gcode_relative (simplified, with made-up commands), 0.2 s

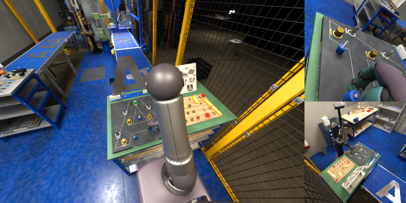R 365 17 70, 0 0 -100, 53 85 0, 15, tips 15 31 124, 23 61 125, 6 61 125, -10 43 56, -22 42 51. Base. Camera 19 130 759, 66 -20 -72, -29 -96 0

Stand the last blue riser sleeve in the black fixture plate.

G91 G1 X0.7 Y-0.1 Z-11.4 A0.0 B0.0 C0.0 S0.1
